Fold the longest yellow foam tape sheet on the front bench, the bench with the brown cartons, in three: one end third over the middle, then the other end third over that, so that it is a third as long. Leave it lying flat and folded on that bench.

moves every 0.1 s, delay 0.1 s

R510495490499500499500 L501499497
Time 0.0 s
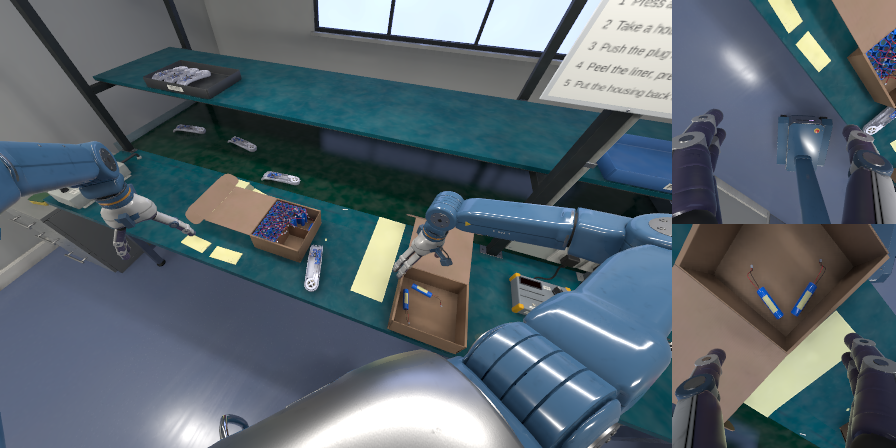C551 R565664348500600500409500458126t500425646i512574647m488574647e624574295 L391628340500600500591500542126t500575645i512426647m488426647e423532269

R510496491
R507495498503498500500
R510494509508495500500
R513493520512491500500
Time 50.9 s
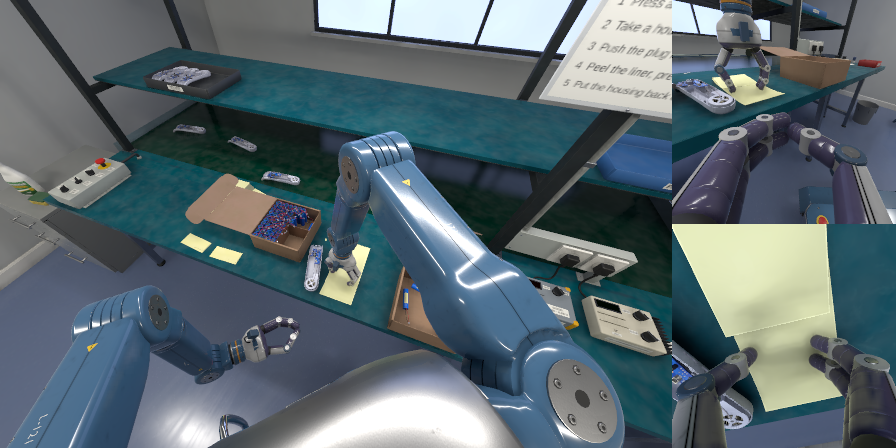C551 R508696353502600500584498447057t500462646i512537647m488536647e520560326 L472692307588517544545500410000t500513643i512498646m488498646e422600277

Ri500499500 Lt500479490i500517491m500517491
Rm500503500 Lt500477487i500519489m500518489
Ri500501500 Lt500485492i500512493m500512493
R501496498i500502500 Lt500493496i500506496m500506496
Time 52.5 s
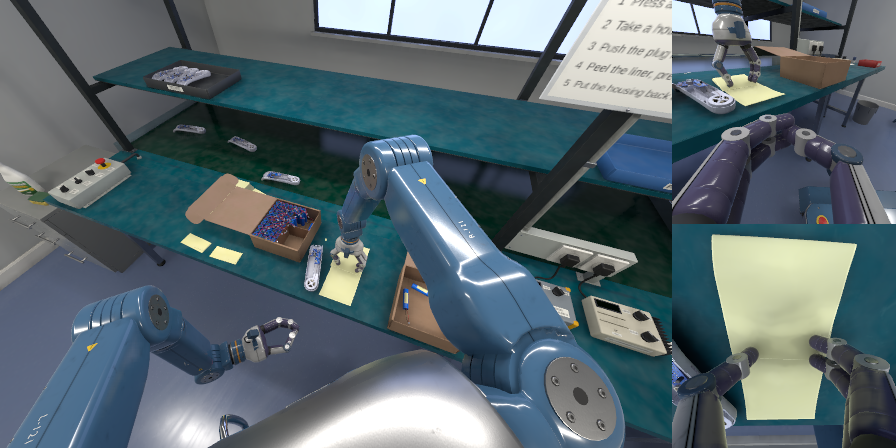C551 R514696364500600493596498473055t500463645i512535646m488536646e529563330 L472691307588517544545500410000t500507641i512503643m488503643e422600277

Lt500508503i500494503m500494503
Li500495502
Lt500504501i500497501m500497501
Lt500490496i500508496m500508496
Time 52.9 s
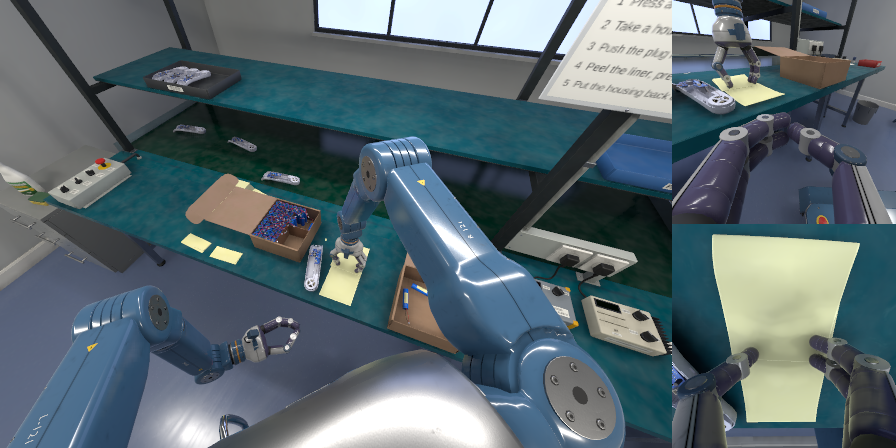C551 R513696364500600494596498473055t500463645i512535646m488536646e529564330 L472692307588517544545500410000t500514644i512497646m488497646e422600277

R501501496 L500503499t500479489i500517491m500517491
R500501493 L500509499t500477487i500519489m500518489
R497501487i500500501 L499512499t500485492i500512493m500512493
R495500481499501500500 L499512498t500493496i500506496m500506496
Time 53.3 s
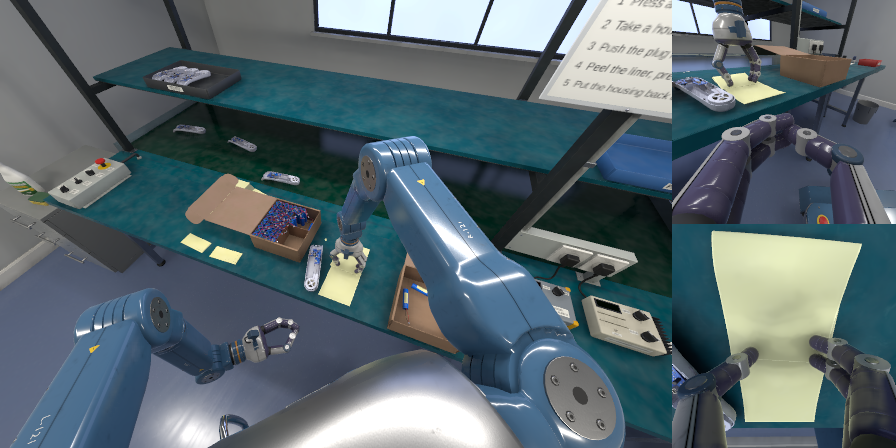C551 R513696363500600494596498473055t500463645i512535646m488536646e527563329 L472694307588517544544500410000t500506640i512503643m488503643e422603276

R494500476 L499513498t500499500i500501499m500501500
R493501474499501500500i500501501 L499512499t500505502i500497501m500496502
R493501473499501500500 L500512499t500508503i500494503m500494503
R493501473 L500512498
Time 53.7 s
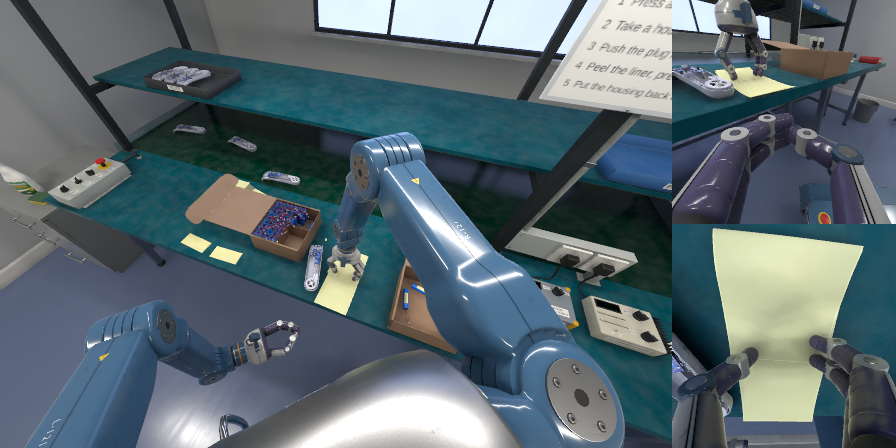C551 R510696354501600493596497472055t500463645i512535647m488536646e523560327 L471700308588517544544500410000t500509642i512501644m488500644e423610273

R492501473499501501500 L499512498t500504501i500497501m500497501
R492501472499502501500 L499512498t500490496i500508496m500508496
R492501472 L499512499t500479489i500517490m500517490
R491501471498501501500 L499512499t500477487i500519489m500518489
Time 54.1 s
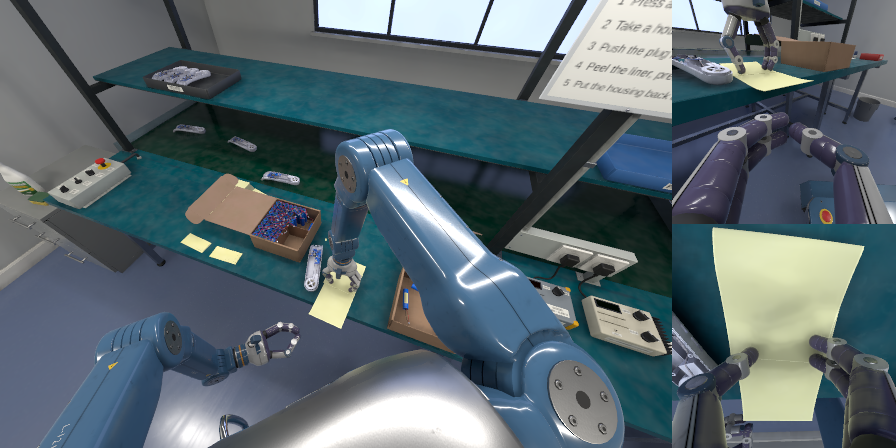C551 R507696345501600493596497471055t500463645i512535647m488536646e518559324 L471705307588517544544500410000t500513643i512498645m488498645e424614271

R491500471 L500508498t500485492i500512493m500512493
R492500472498501501500 Lt500493497i500506497m500506497
R494500478 Lt500499500i500501500m500501500
R496500483 Lt500506502i500497502m500496502
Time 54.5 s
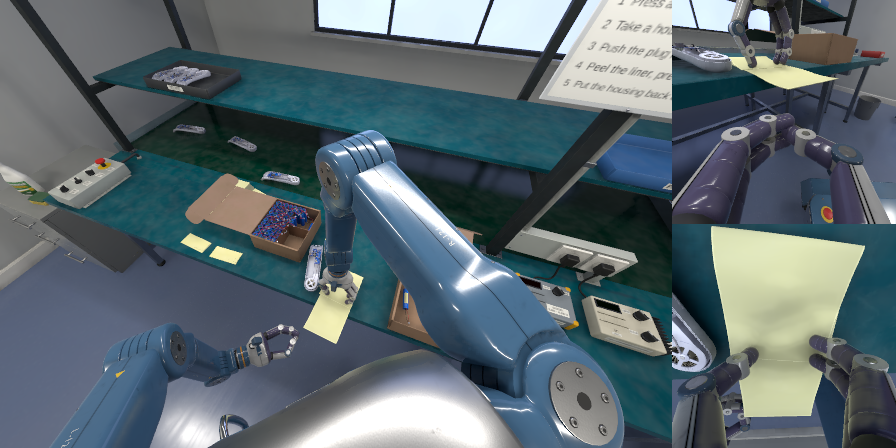C551 R504696333501600491595496470055t500463645i512535647m488536646e510557319 L471710307588517544544500410000t500507641i512502643m488502643e425619268

R497500488499500501500 L501498499t500509503i500494503m500494503
Ri500501500 Li500495502
Lt500504502i500497501m500498501
R500500493 Lt500489496i500508496m500508496
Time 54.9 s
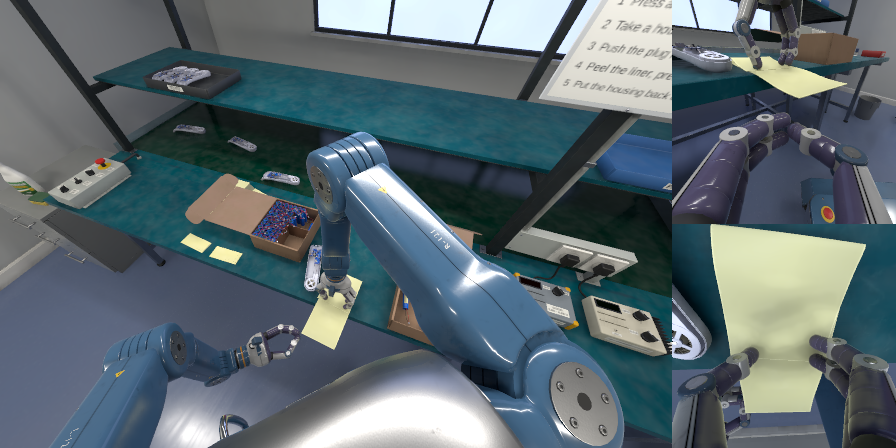C551 R503696331501600491595496470055t500464645i512536647m488536646e509557318 L471710308588517544545500410001t500515643i512497646m488497646e425619268

Lt500478489i500517490m500517490
Lt500476487i500519489m500518489
R500495493 Lt500485492i500512493m500512493
R500489493 Lt500493497i500506497m500506497
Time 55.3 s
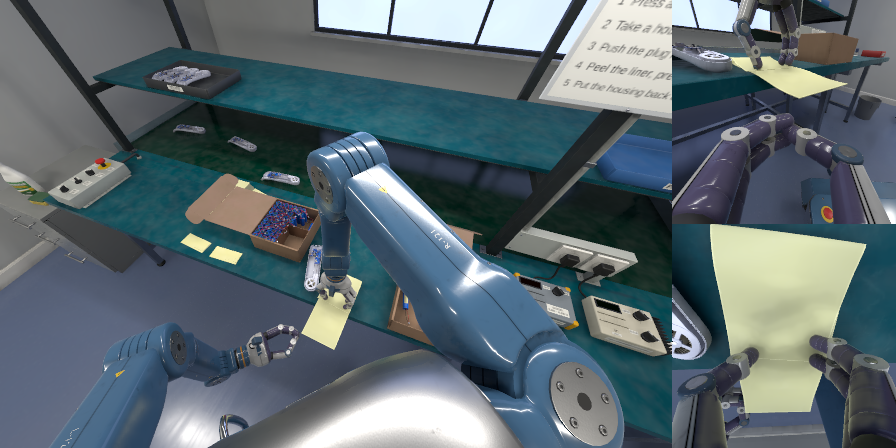C551 R503696331501600491595496470055t500464645i512536647m488536646e509557319 L471710308588517544545500410000t500506640i512503643m488502643e425619268

R499489496495501502500 Lt500499500i500501500m500501500
R499494499490503504500i500499500 Lt500506502i500497502m500497502
R501498501487503504500 Lt500509503i500494503m500494503
R501499502485503504500 Li500495502
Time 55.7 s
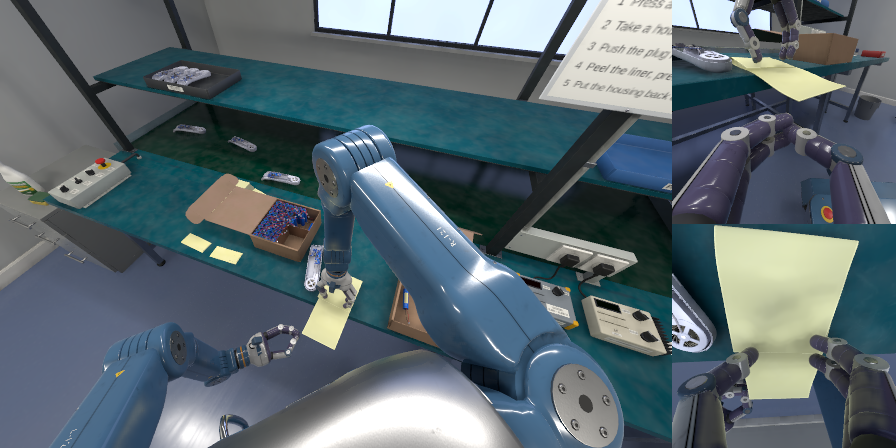C550 R503693331498598481594496468055t500463645i512536647m488536646e515556322 L471710308588517544545500410000t500509642i512501644m488501644e425619269

R500499501485503504500 Lt500504501i500497501m500497501
R500499501485503504500 L501498498t500489495i500508496m500508496
R500499501485503504500 L508498499t500478489i500517491m500517491
R501500501485503504500 L519497501t500476487i500519489m500519489
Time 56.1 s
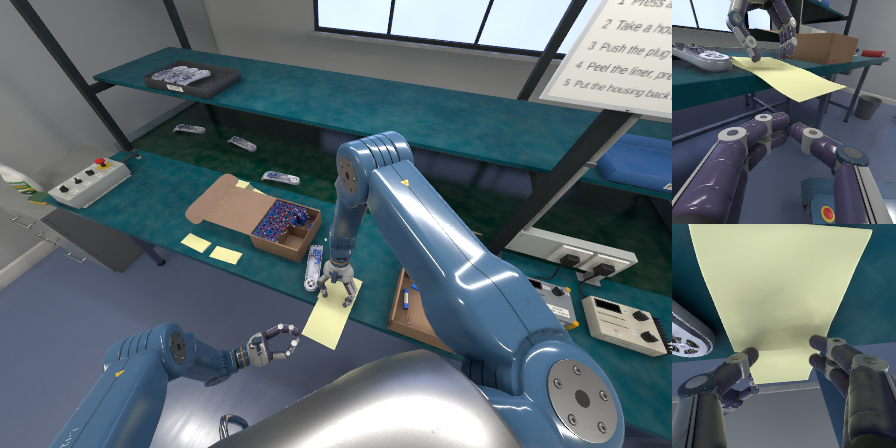C551 R503693332492591459593493465055t500463645i512535647m488536646e522563327 L471710308588517544545500411000t500510642i512500645m488500644e425618269

R501500501485503504500 L525497503t500485492i500512493m500512493
R501500501485503504500 L526497503t500493496i500507496m500506496
R501502500489502502500 L526497503t500499500i500502499m500501499
R501506498496501501500 L525497503t500506502i500497501m500497501
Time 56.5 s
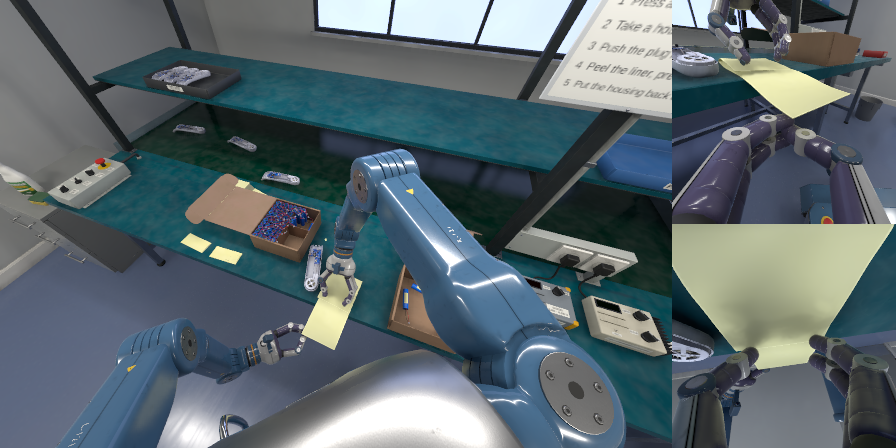C551 R503693333486579441592489463055t500463645i512535647m488536646e526574329 L481709309588517544545500410000t500507640i512502644m488502643e431618271

R500507498 L526497502t500509503i500494502m500494502
R500505498 L525497502i500495502m500495502
R501503498 L518498501t500504502i500497502m500497502
R501501498 Lt500489496i500508497m500508497
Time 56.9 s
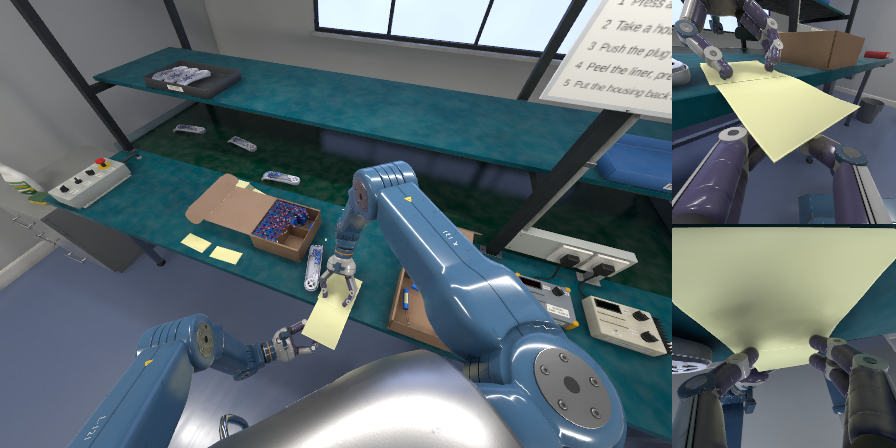C551 R503695333485578439592489463055t500463645i512535647m488536646e527576330 L491709311588517544544500410000t500514643i512498645m488498645e437618273

Lt500478489i500518490m500517491
Lt500476487i500521488m500519489
Lt500482490i500517490m500515491
Li500515491
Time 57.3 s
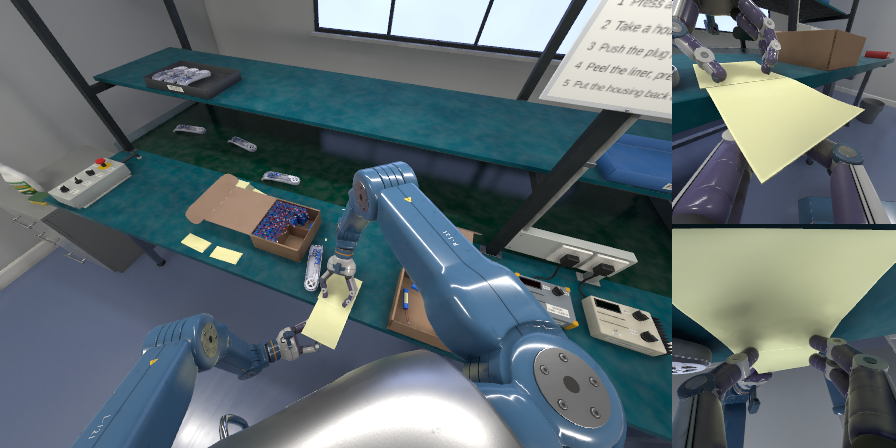C551 R503696333485578440592489463055t500463645i512535647m488536646e527576330 L492709312588517544545500410000t500506640i512503643m488503643e438618273

L501492499500503500500i500515491
Ri500500499 L501483500500507500500t500483491i500516491m500514492
Rt500501500 L502476503501507500500
L503473504m500515492
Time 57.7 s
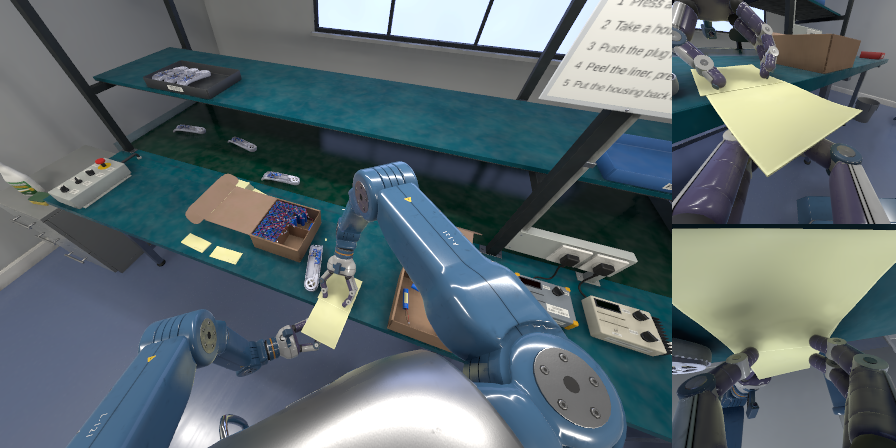C551 R503696333485578440592489463055t500463645i512535647m488536646e527576330 L492706312590517540540500408000t500506640i512503643m488503643e437615275

L505472507
L506472510500500500500t500483490i500517490m500516491
L508474514
Rt500500501i500500501 L510477518
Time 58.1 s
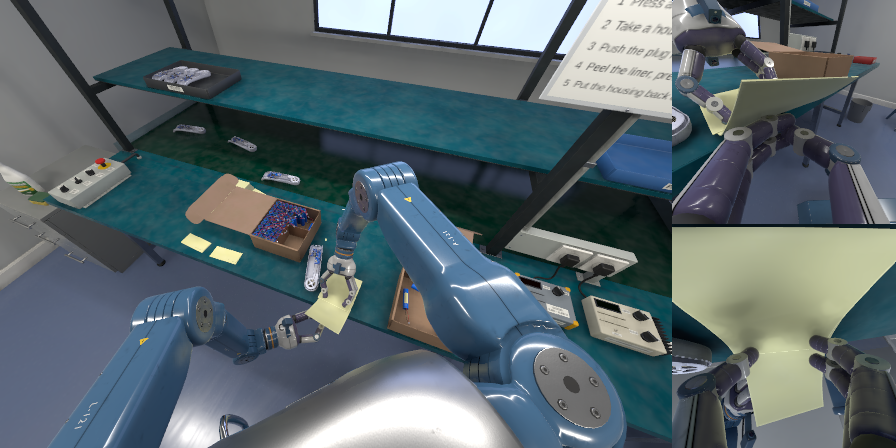C551 R503696333485578440592489463055t500463645i512535646m488536646e527576330 L494693316591518537538501407000t500505641i512504644m488503644e440600282

L511481520t500482490
L511486521
L511491521
L511494519i500517490
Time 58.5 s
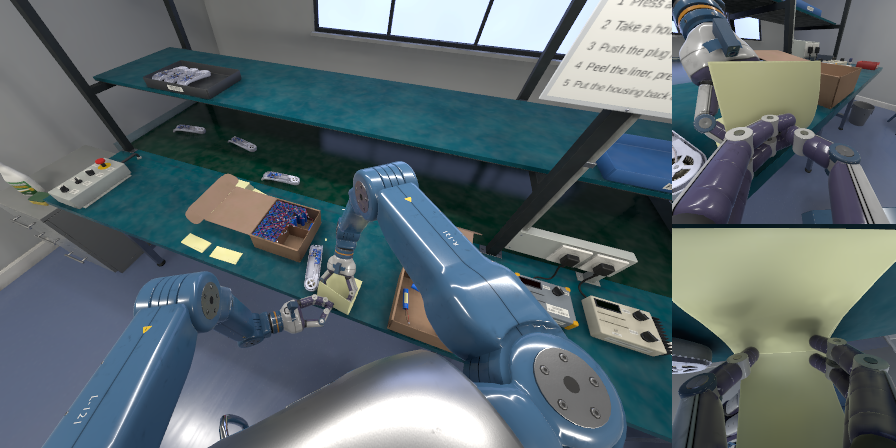C551 R503696333484578440592490463055t500464646i512535647m488536646e527576330 L498687324591518537538501407000t500505641i512504644m488503644e443596284

L510496517m500516491
Ri500501500 L508498513
L506500509t500482489
L505502505t500481489m500516490
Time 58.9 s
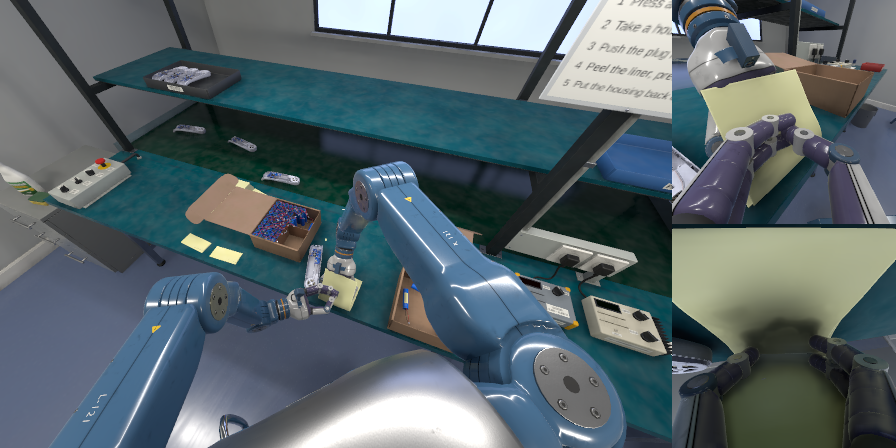C551 R503695333485578440592489463054t500464646i512535647m488536646e527576330 L501686332591518537537501407000t500505641i512504644m488504644e446597284

Rt500499499 L503501502
hold
Lm500514491
Rt500499500m500501501 L503499499
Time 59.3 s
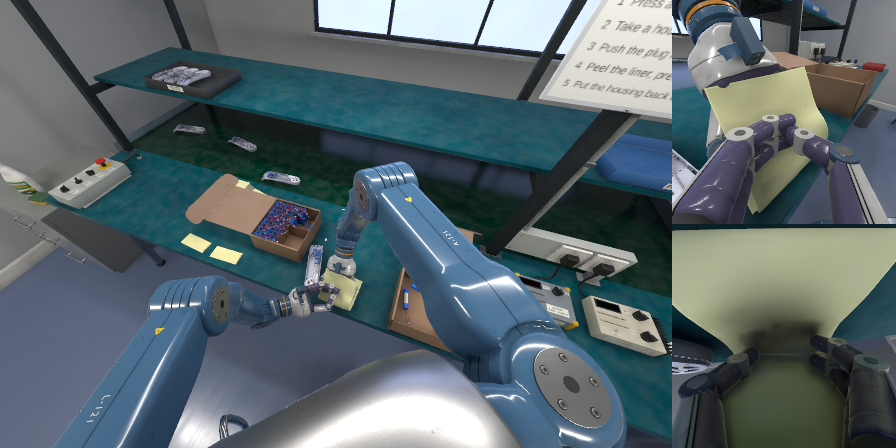C551 R503696333485578439592489463054t500464645i512535646m488535646e527577330 L502687334591518537538501407000t500505641i512504644m488506643e447599284

hold
R501498498
R502495500 Li500517489
R505491506m500501500
R508488515m500501500
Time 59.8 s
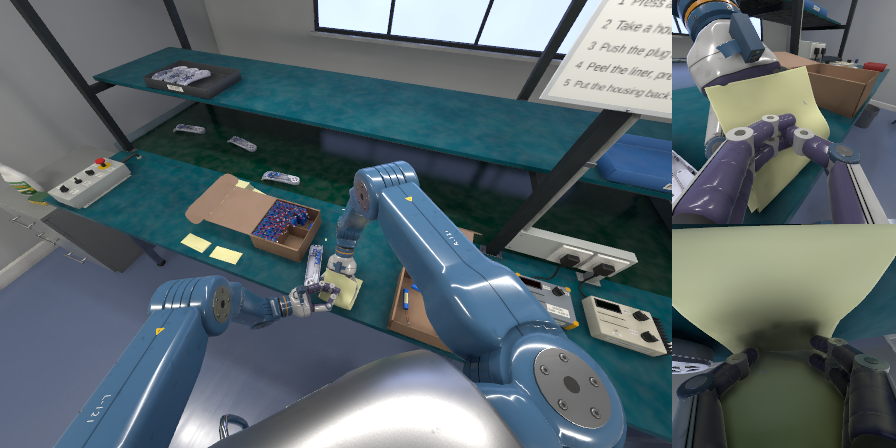C551 R504694335485578439592489463056t500463645i512536647m488536647e528576330 L502687334591518537538501407000t500505641i512504644m488506643e447599283

R511487520
R512487522
R512488521t500501500m500500499 L501498498
R512488521
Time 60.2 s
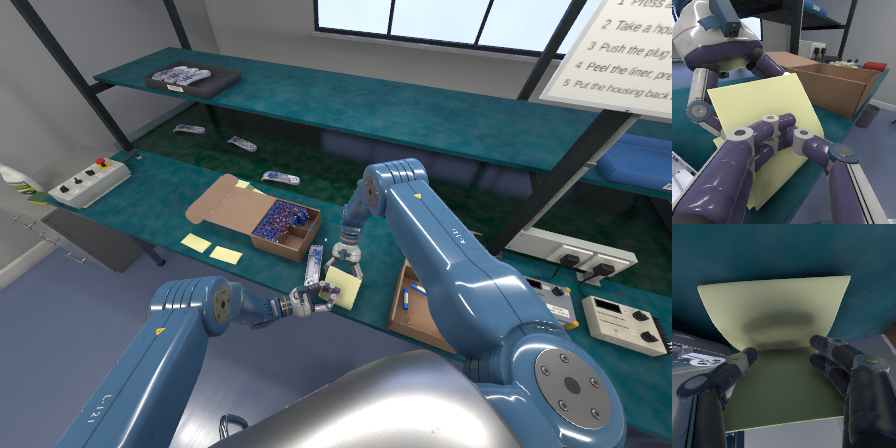C551 R507690344485578440592489463056t500463645i512536647m488536647e531575331 L502687334591518537538501407000t500505641i512504644m488505643e447599283

R511487520 L501502497500500501500
R512487518499500499500 L501507497499500502500
R513489515 L501509497498500504500
R513490512498500500500 L501510497497500506500
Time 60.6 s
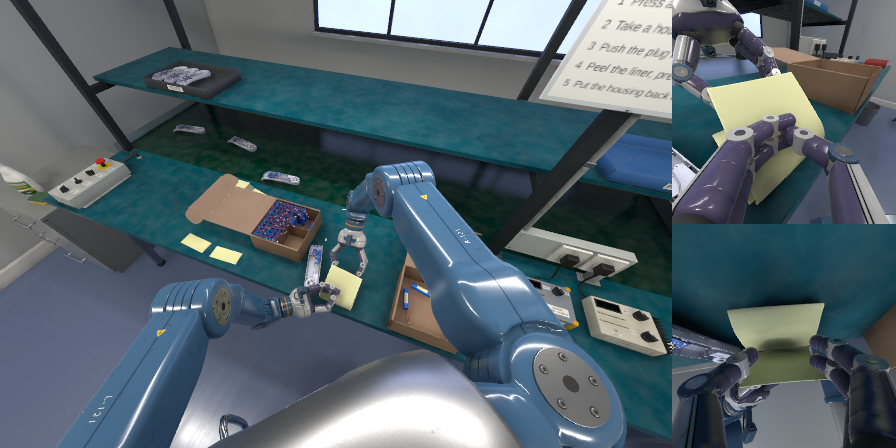C551 R512685354485578439592488463055t500463645i512536647m488536646e535577332 L502690334591520537538501407000t500505641i512504644m488505643e447600283

R511493504 L502507497498500505500
R507497494 L502505497499500503500
R504499488498501499500 L501503496
L500500496500500501500
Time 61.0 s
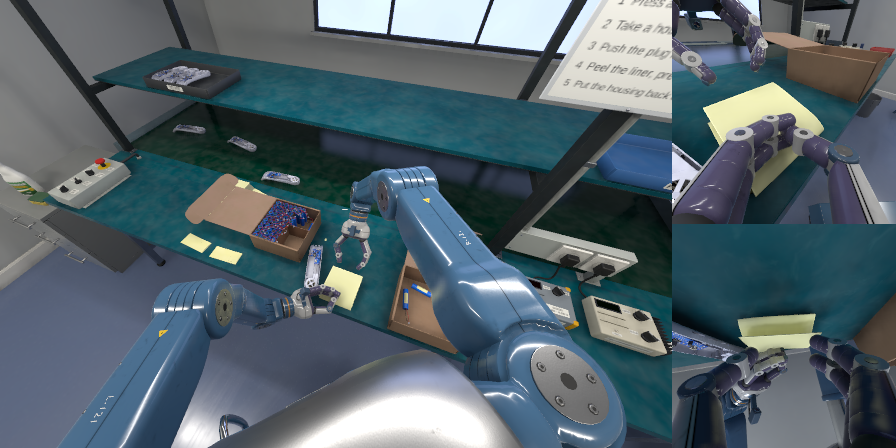C551 R514683359485578439592489463055t500463645i512536647m488536646e538580333 L502694334589527536538500407000t500505641i512504644m488505643e447601283

hold
hold
hold
hold
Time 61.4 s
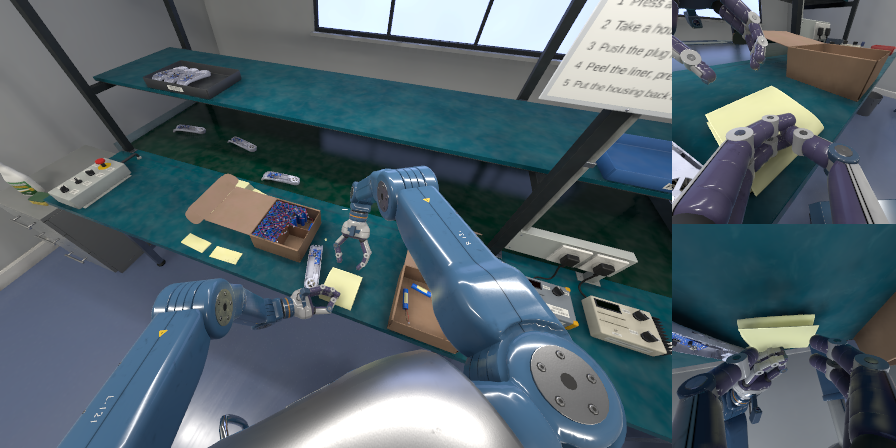C551 R514682359485578439592489462055t500463645i512536647m488536646e538580333 L502694334589527536538501407000t500505641i512504644m488505644e447600283

hold
R503500488
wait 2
R498492488503500499500
R495484484508501498500
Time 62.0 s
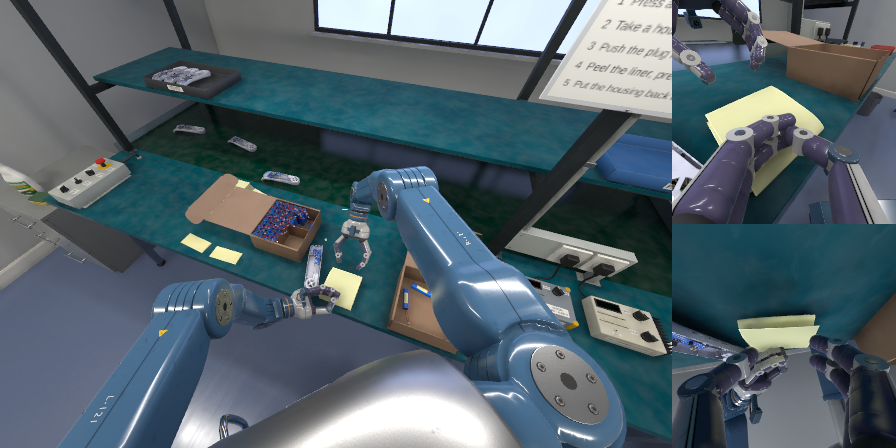C551 R514682358485579441592489462055t500463645i512536647m488536646e537577333 L502694334589528536538501407000t500505641i512504644m488505644e447600283

R494481479509501497500
R493482479510500497500
R491488479513499497500
R490494475515497496500 L501498497
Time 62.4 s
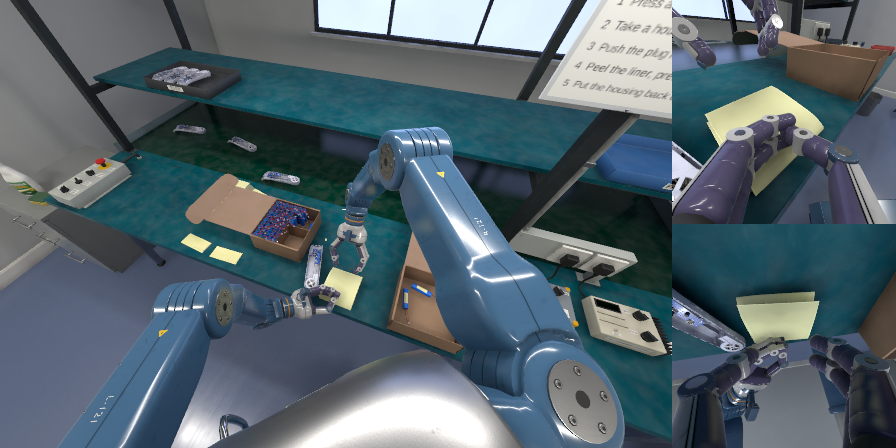C550 R511676352487587452591491460055t500463645i512536647m488536646e536560331 L502694334589527536538501407000t500505641i512504644m488504644e447601283

R489496472516495496500 L500492496500500498500
R488496471516495496500 L498486495501500496500
R488497471517495496500 L492484490502500495500
R489498471516495497500 L484485484502500495500
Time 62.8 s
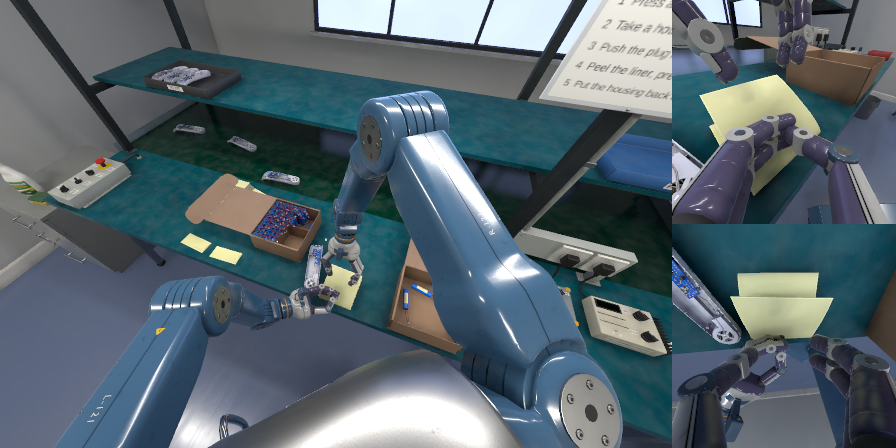C551 R506675339497597477594495466055t500463645i512536647m488536646e522541320 L500690332590523537538500407000t500505641i512504644m488505644e446598284

R491502473513495498500 L473490477502500496500
R492507478509495499500 L465496473502500496500
R495510486505497500500 L460500471
R498511492 L459503470t500484490i500512491m500511492
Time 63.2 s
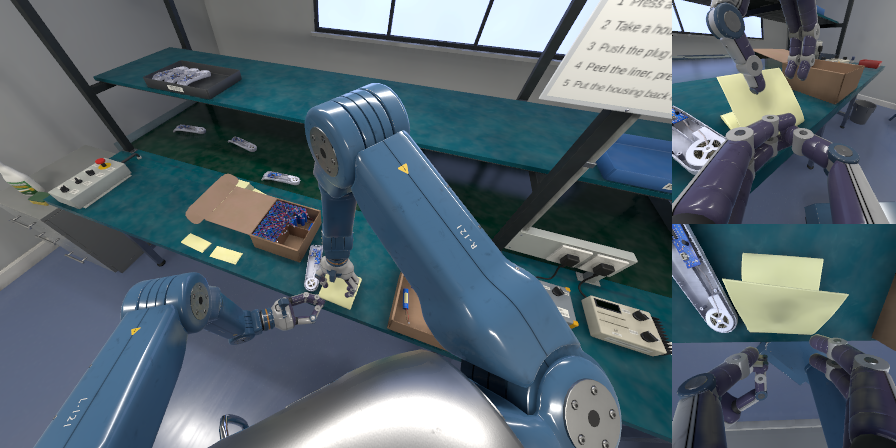C550 R503677332501600493596497472055t500463645i512536647m488536646e509540312 L486688322591518538538501408000t500505641i512504644m488505644e435597283

R499511495 L463505472t500490494i500507494m500506495
R500510495 L467506473t500496498i500502498m500501499
R499505494 L476505478t500503501i500498500m500497501
R499501494 L484504484t500508503i500495502m500494503
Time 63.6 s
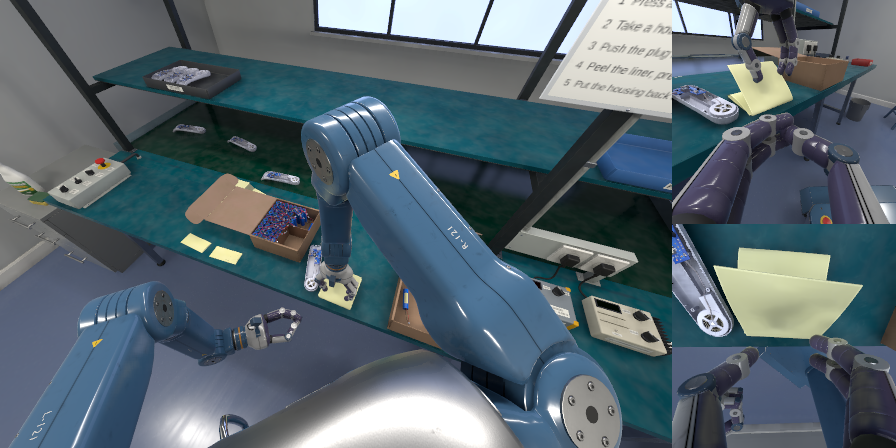C551 R503682332501600492596497472055t500463645i512536647m488536646e509544313 L471691311591518538538500408000t500505641i512501645m488502644e422599278

L493502491
L499500497t500506502i500496501m500495502
hold
Lt500491496i500507497m500507496
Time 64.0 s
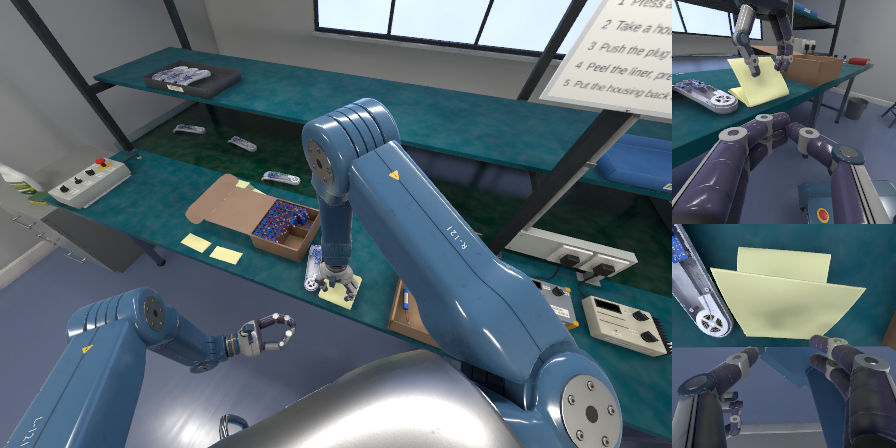C551 R503682332501600492596497471055t500463645i512536647m488536646e509544313 L469692309591518537538500408000t500512644i512497646m488497646e421600277

Lt500480490i500515492m500516491
Lt500476486i500519489m500520488
R499501494500500500500t500499500i500501500m500501500 Lt500483490i500514492m500514492
R499510495 Lt500491495i500508496m500508496
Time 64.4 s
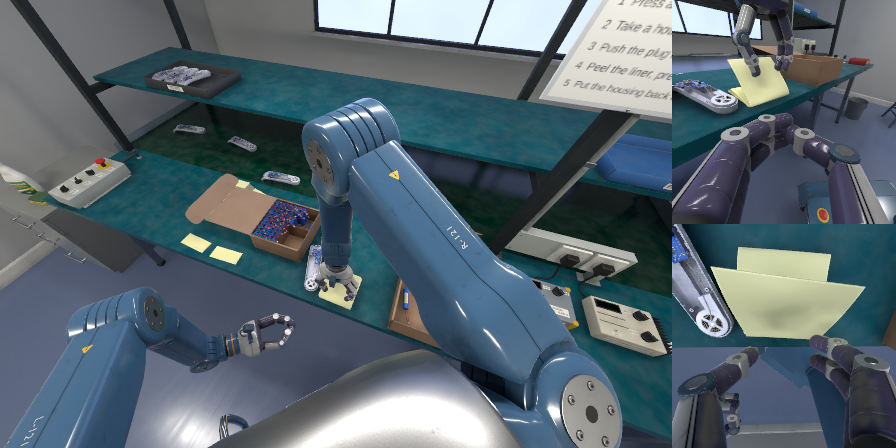C551 R503682332501600492596497471056t500463645i512536647m488536646e509544313 L469692309591518537538500407000t500504641i512502644m488502644e421600277

R498519496501500500500 Lt500497499i500503499m500503499
R498522497t500499500 Lt500503501i500498501m500498501
R499521495501500501500 Lt500507503i500495502m500495502
R500517494 Lt500506502
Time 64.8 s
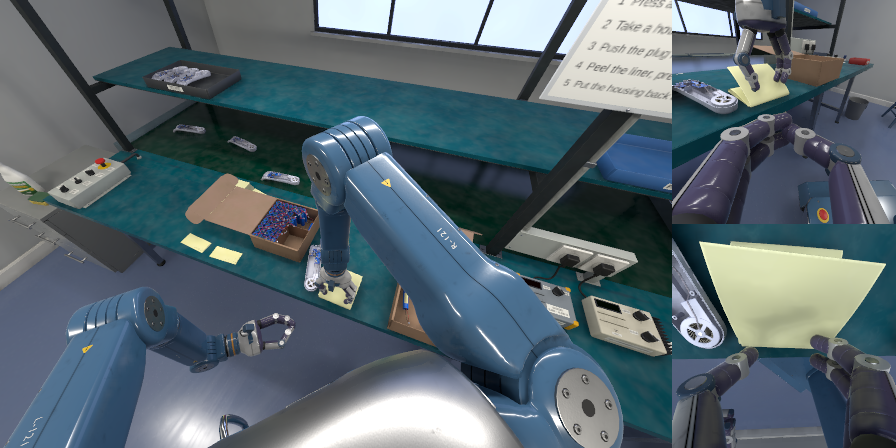C551 R503691333502600493596496471057t500462645i512537647m488537646e508552316 L469692309591518537538500407000t500508642i512499645m488499645e421600276

R500514494 Li500497501
R500511494 Lt500497499i500502499m500502499
R499509494 Lt500485493i500512494m500512494
R500508493 Lt500476486i500519489m500519489
